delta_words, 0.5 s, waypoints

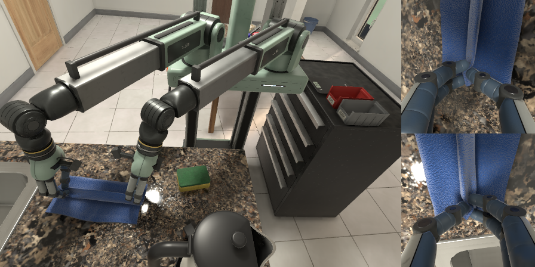R -333 560 339, -1 100 -2, -9 -2 -100, 0, tips 0 -6 146, 12 9 146, -12 9 146. L -134 554 323, -26 91 -31, 5 34 94, 0, tips 0 5 145, 12 -7 148, -12 -10 145. Camera 1503, 5 69 72, 100 -8 0

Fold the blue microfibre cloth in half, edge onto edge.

R right 1 up 25 away 25t500524486i500483492m500483493 L right 2 up 16 away 16 tipaway 0t500478488i500522489m500514494
